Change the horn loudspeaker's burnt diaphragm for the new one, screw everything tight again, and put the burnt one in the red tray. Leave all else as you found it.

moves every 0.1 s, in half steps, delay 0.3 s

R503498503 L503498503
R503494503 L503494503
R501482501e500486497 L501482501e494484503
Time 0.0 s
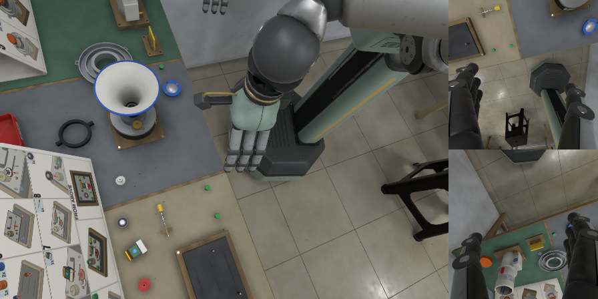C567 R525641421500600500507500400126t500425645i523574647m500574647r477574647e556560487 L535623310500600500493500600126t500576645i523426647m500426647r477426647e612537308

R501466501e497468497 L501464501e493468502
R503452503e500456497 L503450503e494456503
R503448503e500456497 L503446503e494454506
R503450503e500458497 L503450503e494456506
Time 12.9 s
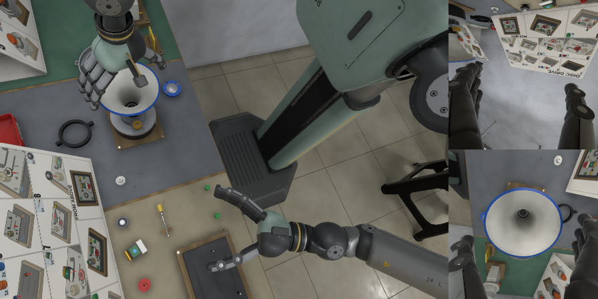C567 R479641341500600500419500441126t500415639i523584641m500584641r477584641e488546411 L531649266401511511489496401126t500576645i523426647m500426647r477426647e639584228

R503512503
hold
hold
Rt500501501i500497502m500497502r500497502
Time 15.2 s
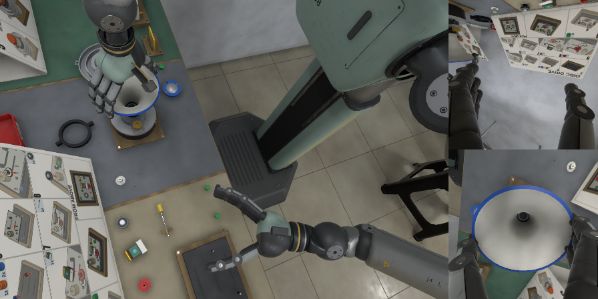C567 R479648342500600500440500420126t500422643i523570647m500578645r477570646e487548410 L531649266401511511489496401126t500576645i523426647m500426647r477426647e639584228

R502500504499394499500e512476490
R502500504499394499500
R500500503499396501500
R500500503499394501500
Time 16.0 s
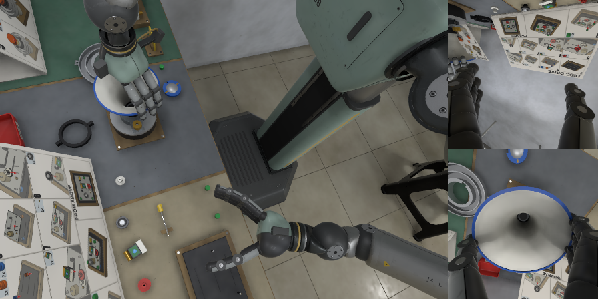C567 R479648342500600501581501441126t500422643i523569647m500577645r477570646e492538406 L531649266401511511489496401126t500576645i523426647m500426647r477426647e639584228

R500500503499396499500e497506500
R501500501499396499500e497506500
R501500501500394500500e496508499
R501500501500394500500
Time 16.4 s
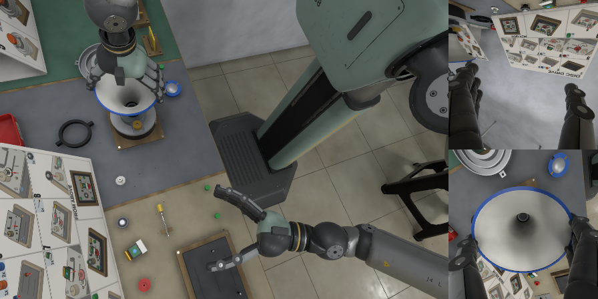C567 R479648342500600500599500516126t500421643i523569647m500577645r477570646e493537405 L531649266401511511489496401126t500576645i523426647m500426647r477426647e639585228

R501500501501396499500e498504496
R503500503501398499500
R503500503501396499500t500515506i500494502m500492503r500492503e498504496
R503500503500394500500
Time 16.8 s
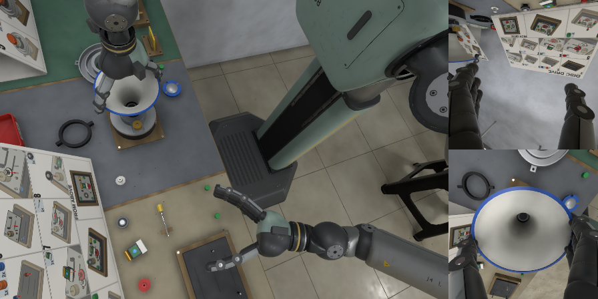C567 R479648342500600500559501581126t500421643i523569647m500577645r477570647e493537406 L531649266401511511489496401126t500576645i523426647m500426647r477426647e639584228

R503500503500396500500e498504496
R503500503501394501500e500504494
R503500503501396501500e498506496
R503500503501404501500t500512505i500495502m500495503r500494502
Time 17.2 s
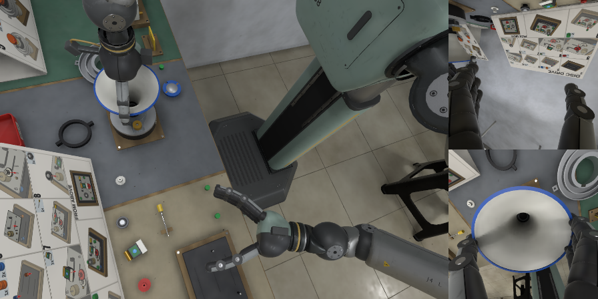C567 R478648342500600499486501599126t500421643i523569647m500577645r477570647e493537406 L531649266401511511489496401126t500576645i523426647m500426647r477426647e639584228

R503500503501440499500t500504502i500498501m500498501r500498501
Rt500499500i500501500m500499500r500500501
R504500504501498501500m500500499r500501500
Rm500500499
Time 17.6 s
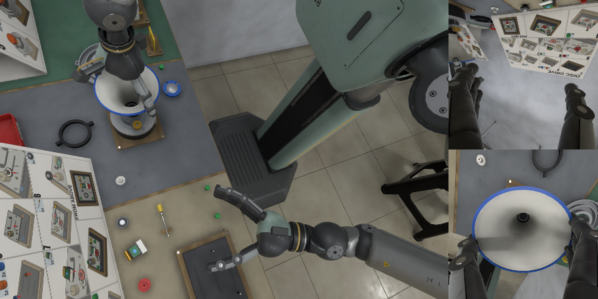C567 R478648341500600499421500562126t500421643i523569647m500577645r477570647e493537406 L531649266401511511489496401126t500576645i523426647m500426647r477426647e639584228

R503500503499502501500t500500499i500501500m500501499
R503500503500510500500t500498498i500502500m500503498r500502499
R502500504500546500500t500495497i500509497m500508496r500509496
R501498501500584500500t500494496i500513493m500509494r500513493
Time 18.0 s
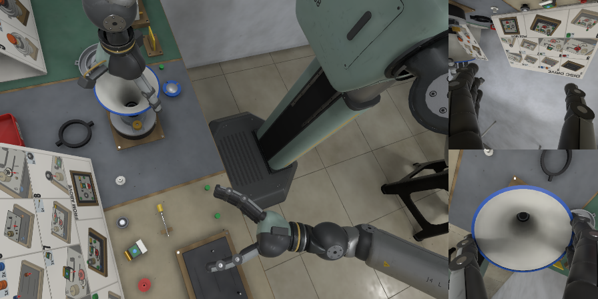C567 R479648342500600500416500554126t500419642i523572646m500579644r477573647e493536405 L531649266401511511489496401126t500576645i523426647m500426647r477426647e639584228

R500498503500602500500t500496497i500510494m500506496r500509495
R500500503500604500500t500499499i500504497m500502499r500504498
R502500504501604501500m500499501
R502498504501602501500m500498502e492520503
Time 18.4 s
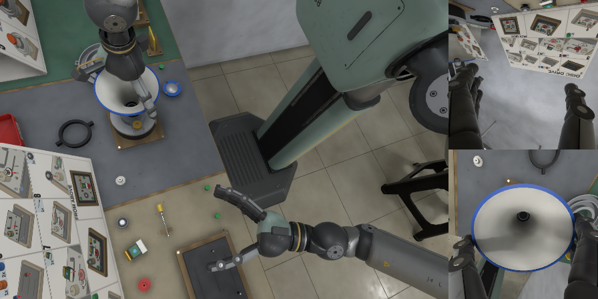C567 R479648342500600500438500578126t500416640i523579644m500585640r477580643e491539407 L531649266401511511489496401126t500576645i523426647m500426647r477426647e639584228

R501498501499602501500m500497502
R501498501499606501500m500497502
R500498503500604500500
R500498503500604500500
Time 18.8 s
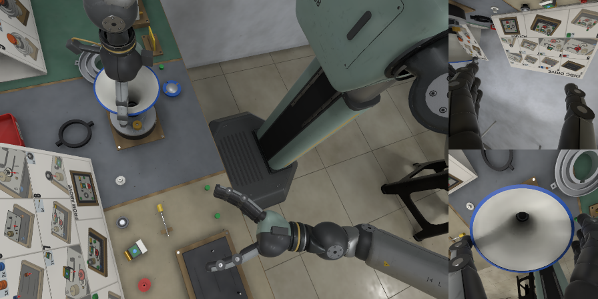C567 R479648342500600501510499599126t500414639i523584641m500586639r477584641e489544409 L531649266401511511489496401126t500576645i523426647m500426647r477426647e639584228

R500500503500604500500e494516500
R502500504500604500500e500500497
R503500503500604500500e500500497
R503498503500604500500e499506499
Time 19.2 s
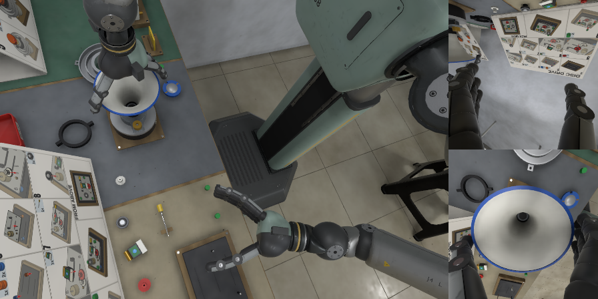C567 R479648342500600500577500563126t500414639i523584641m500584641r477584641e487550411 L531649266401511511489496401126t500576645i523426647m500426647r477426647e639584228

R503498503500604500500e500500497
R500498503500604500500
R501498501500604500500e500502497
R501500501500604500500e503496494
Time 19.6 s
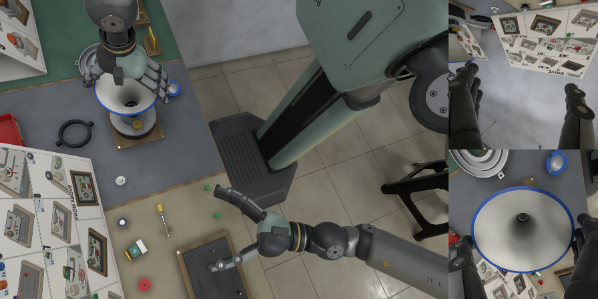C567 R479648342500600500600500491126t500414639i523584641m500584641r477584641e486551411 L531649266401511511489496401126t500576645i523426647m500426647r477426647e639584228

R501498501500604500500e501498496
R501498501500604500500e500500497
R500498503500606500500e499504499
R501498501499604501500e500500500
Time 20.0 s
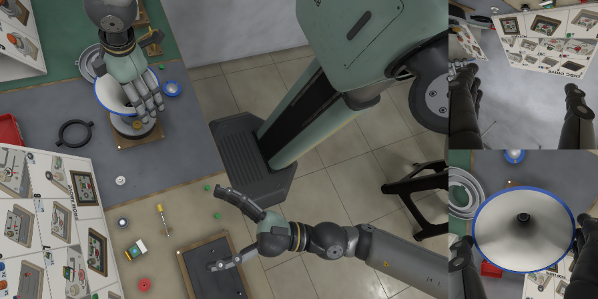C567 R479648342500600500564500423126t500414639i523584641m500584641r477584641e486550410 L531649266401511511489496401126t500576645i523426647m500426647r477426647e639585228

R503500503499604501500e500500500
R502500504500602500500i500499501m500498501r500496502
R502500504499604499500t500503502i500496503m500495503r500493504e500502497
R500498503500596500500i500495503m500495503r500493504
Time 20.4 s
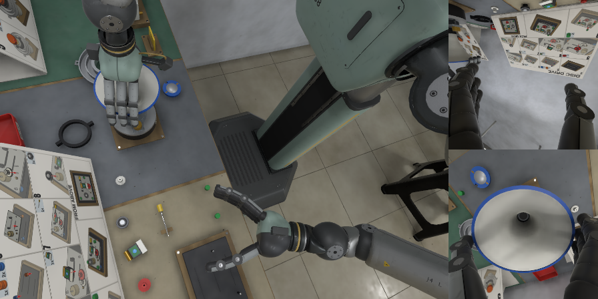C567 R479648341500600500491500400126t500414639i523584641m500584641r477584641e486551411 L531649266401511511489496401126t500576645i523426647m500426647r477426647e639584228

R500496503500560500500t500504502i500494503m500495503r500494503e500500497
R503500503500522500500t500504502i500494503m500495502r500494502
Rt500503502m500495502r500495501
Ri500497502m500499500r500497501
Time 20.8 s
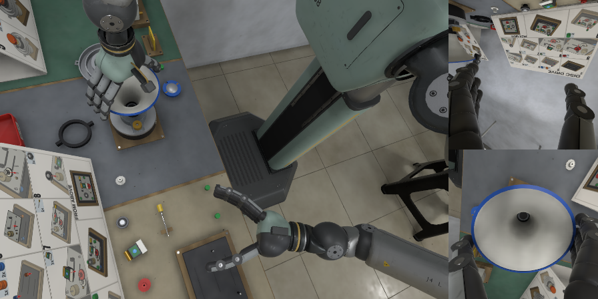C567 R479648342500600500425500434126t500416640i523581643m500580643r477579644e486551411 L531649266401511511489496401126t500576645i523426647m500426647r477426647e639584228

Rt500503502i500497501m500502499r500495500
Rt500505503i500496501r500498501
Rt500506503m500502499
Rt500503502i500498501r500498501
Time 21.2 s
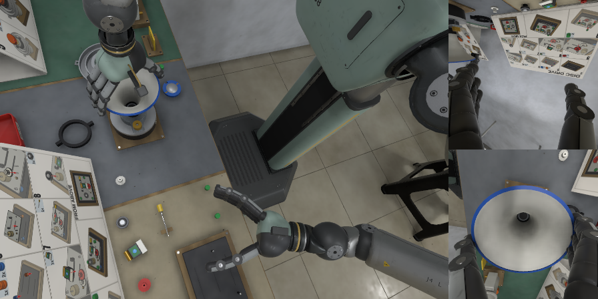C567 R479649341500600500419500442126t500419642i523575646m500577645r477573646e486551411 L531649266401511511489496401126t500576645i523426647m500426647r477426647e639584228

R503498503499476501500t500506503i500496502m500499501r500493502
R501498501499436501500t500511504i500492503m500495502r500490502
R501498501500406500500t500516506i500489504m500493503r500489503e508480491
R503498503500396500500t500515505i500490503
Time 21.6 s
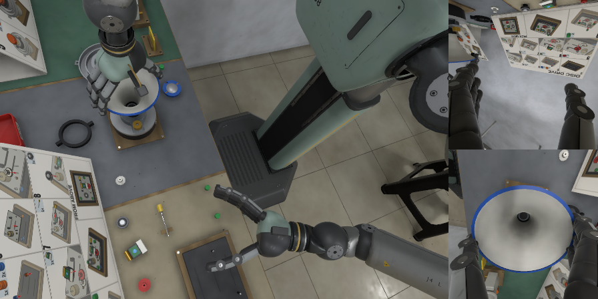C567 R479649342500600500419500441126t500422643i523574646m500579643r477573646e486551411 L531649266401511511489496401126t500576645i523426647m500426647r477426647e639584228

R503498503500396500500t500515505i500489503m500495502r500489503e510476493
R503500503499396499500i500490503
R503500503499396499500e511476491
R503498503499396501500
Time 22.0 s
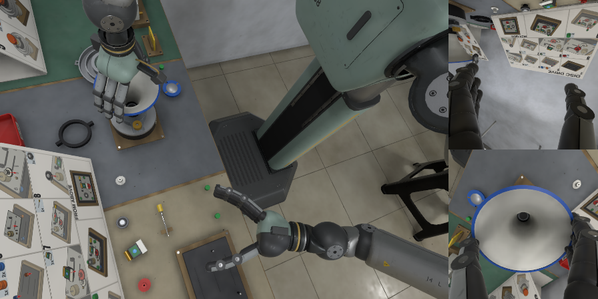C567 R479648342500600500467500406126t500423644i523572647m500576645r477570646e488547410 L531649266401511511489496401126t500576645i523426647m500426647r477426647e639584228

R502498504499394501500
R502498504500396500500e512476487
R502500504500396500500
R502500504499396499500e506490494
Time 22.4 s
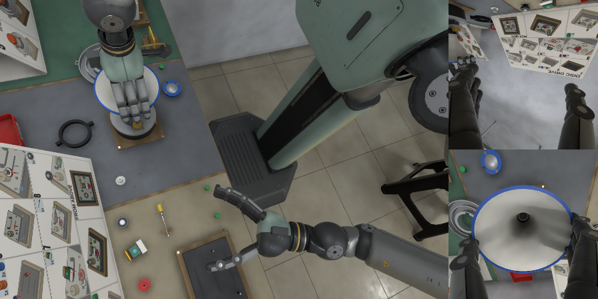C567 R479648341500600500543500410126t500423644i523572647m500576645r477570646e490542408 L531649266401511511489496401126t500576645i523426647m500426647r477426647e639585228

R502498504499396499500
R502500504500396500500e500502500
R502500504500394500500
R502498504499396499500e497504503
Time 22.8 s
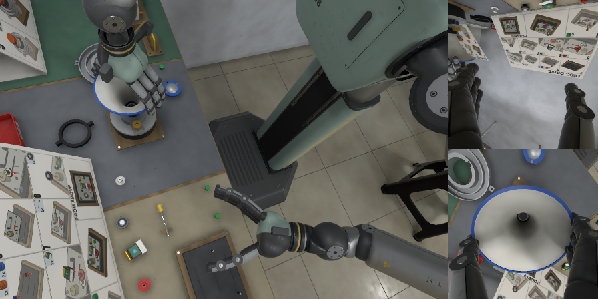C567 R479648341500600501594500467126t500423644i523572647m500576645r477570647e492538406 L531649266401510511489496401126t500576645i523426647m500426647r477426647e639584228

R502498504499396499500
R502498504500396500500e497504500
R502498504500396500500
R502500504500396500500e497506500
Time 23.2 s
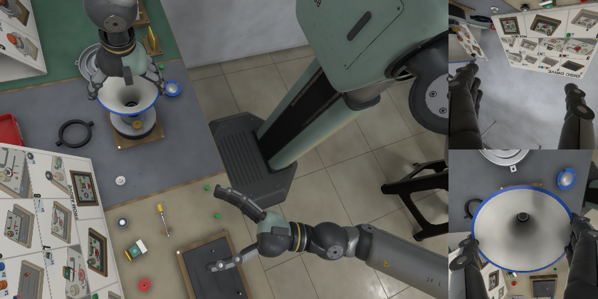C567 R479648342500600500590500544126t500423644i523572647m500576645r477569647e493537406 L531649266401511511489496401126t500576645i523426647m500426647r477426647e639584228

R502498504500396500500
R500498503500396500500e497506497
R500498503500396500500
R502498504500396500500e499504499
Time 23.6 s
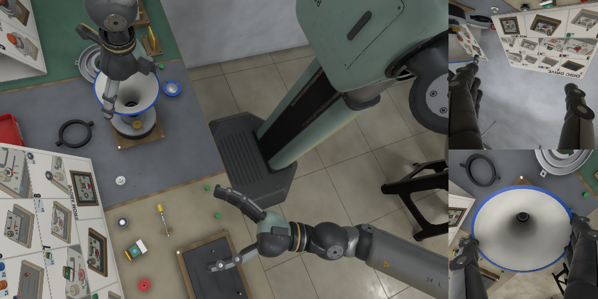C567 R479648342500600500534500594126t500423644i523572647m500575645r477569647e493537406 L531649266401511511489496401126t500576645i523426647m500426647r477426647e639584228

R503498503500396500500
R503498503500396500500e498504496
R503498503500418500500t500507503i500496501m500498501r500495501e496508499
R503500503500462500500t500499500i500499500m500499500r500499500
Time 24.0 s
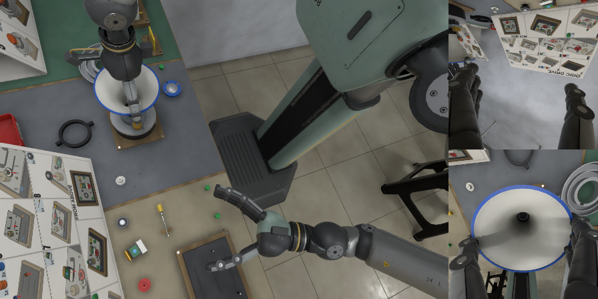C567 R479648342500600500457500590126t500423644i523572647m500575645r477569647e493537406 L531649266401511511489496401126t500576645i523426647m500426647r477426647e639584228

Ri500500501m500501500r500501500
Ri500500501
R501498501500502500500t500501500i500500501m500501501r500501501
Rt500499500i500500501m500501500
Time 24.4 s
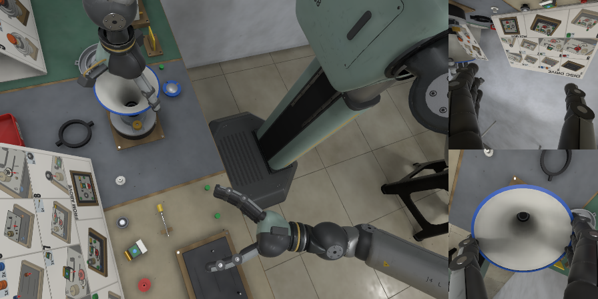C567 R479648342500600500416500554126t500422643i523572646m500576645r477570646e492537406 L531649266401511511489496401126t500576645i523426647m500426647r477426647e639584228

R500500503500526500500t500495497i500503498m500504498r500504500
R500500503500568500500t500492495i500508495m500506496r500511495
R500498503500594500500i500509494r500512494
R500498503500604500500t500496497i500506496r500507495
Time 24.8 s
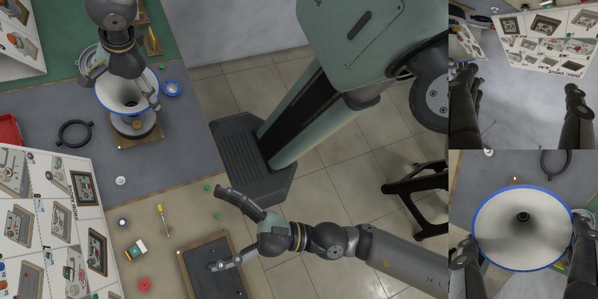C567 R479648342500600500416500554126t500420643i523575646m500578645r477573646e492537406 L531649266401511511489496401126t500576645i523426647m500426647r477426647e639584228

R501500501500606500500t500500499m500501499
R502500504501604501500t500501500
R502500504501602501500
R501498501500602500500e492520503
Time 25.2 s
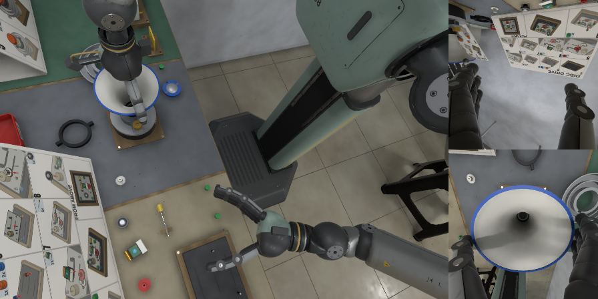C567 R479648342500600500463500593126t500414639i523583641m500584641r477583642e490542408 L531649266401511511489496401126t500576645i523426647m500426647r477426647e639584228

R501500501500604500500
R500498503500604500500
R502500504500604500500e494520503
R501498501500604500500e501500496
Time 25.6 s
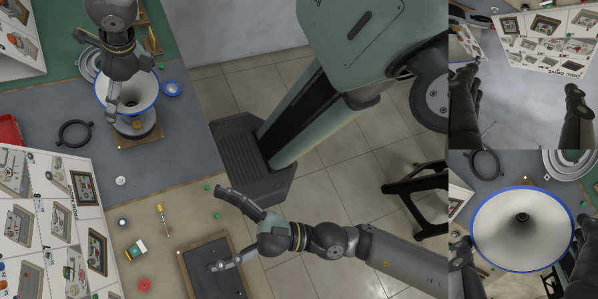C567 R479648342500600500539500592126t500415639i523583641m500584641r477583641e487547410 L531649266401511511489496401126t500576645i523426647m500426647r477426647e639584228

R501498501500602500500
R501496501500604500500e501496496
R500500503500604500500e501496496
R500498503500606500500
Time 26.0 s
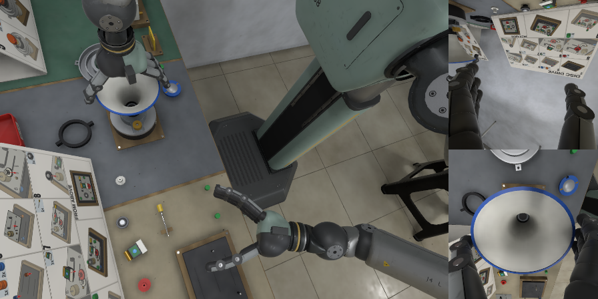C567 R479648342501600500593499538126t500415639i523583641m500584641r477583641e486550411 L531649266401511511489496401126t500576645i523426647m500426647r477426647e639585228

R503500503500602500500e500502497
R500498503500602500500
R501496501500604500500e503494494
R503500503500604500500e503494494
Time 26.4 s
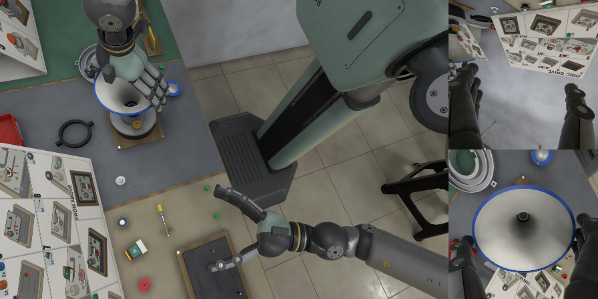C567 R479648342500600500592500461126t500415639i523583641m500584641r477583641e486551411 L531649266401511511489496401126t500576645i523426647m500426647r477426647e639584228

R502498504500604500500
R502500504500604500500e500502500
R500500503500606500500
R500496503500604500500e500500497
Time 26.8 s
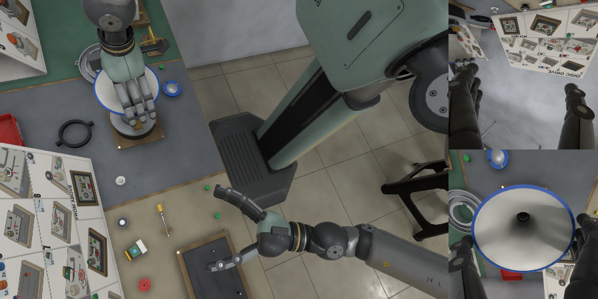C567 R478648341500600500539500408126t500415639i523583641m500584641r477583641e487550410 L531649266401511511489496401126t500576645i523426647m500426647r477426647e639584228

R502498504500604500500t500501501i500497502m500496502r500499501e501496499
R503498503500602500500t500503502i500496503m500494503r500497502
R503500503500580500500i500496503m500495503
R500498503500540500500t500504503i500495503m500496503r500496503e499504499
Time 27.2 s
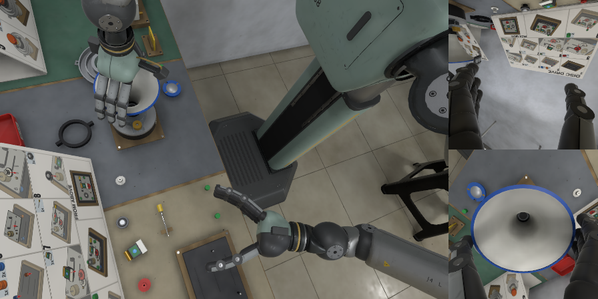C567 R478648342500600500462500408126t500415639i523583641m500584641r477583641e486551411 L531649266401511511489496401126t500576645i523426647m500426647r477426647e639584228

Ri500494503m500497502
Rt500504503i500494503m500495503r500496503
Rt500505503i500494502m500494502r500495503
Rt500506503i500495501m500498501r500494503
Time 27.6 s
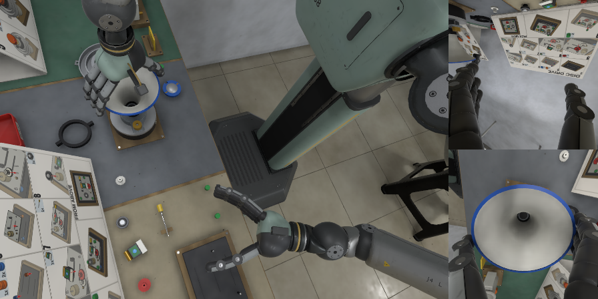C567 R478648342500600500419500442126t500417641i523579644m500579644r477581643e486552411 L531649266401511511489496401126t500576645i523426647m500426647r477426647e639584228

R502500504499492501500t500504501i500499500m500501500r500493501
R502498504499456501500t500501500m500501500r500494501
R502498504500418500500t500503501i500497501m500497501r500499501
R503498503500398500500t500509504i500492503m500494502r500497502e508478488
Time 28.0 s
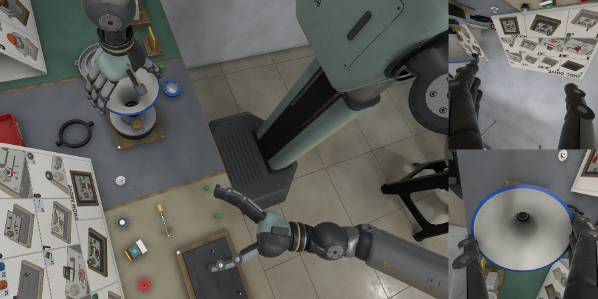C567 R478648342500600500419500442126t500421643i523573646m500575646r477576646e486552411 L531649266401511511489496401126t500576645i523426647m500426647r477426647e639584228

R503498503500394500500t500515505i500489503m500492502r500493503
R503498503500394500500t500516505i500490503r500491503
R502500504500396500500t500516506i500490503m500493503r500491503e510478490
R502500504499396501500m500493503
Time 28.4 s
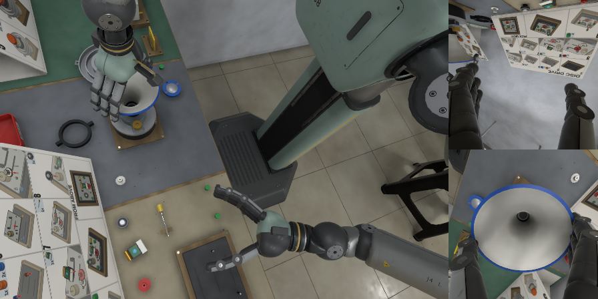C567 R478648342500600500458500409126t500422643i523573646m500576646r477574646e487549411 L531649266401511511489496401126t500576645i523426647m500426647r477426647e639584228

R502500504500396500500m500492503r500491503e512474490
R502500504500396500500t500515505
R500500506499396499500
R500500506499396499500e512478490
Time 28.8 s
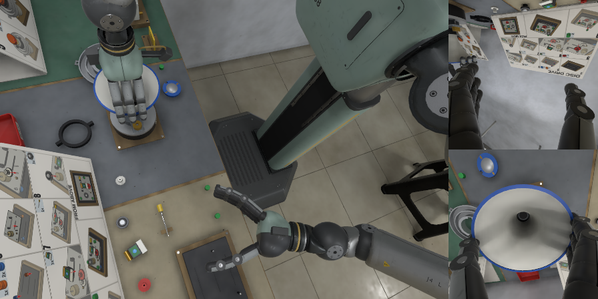C567 R478648341500600500534500406126t500423644i523572647m500575646r477573647e489544409 L531649266401511511489496401126t500576645i523426647m500426647r477426647e639584228

R500500506500394500500e510484490
R500500506500394500500
R500500506499396499500e497504500
R500500506499394499500
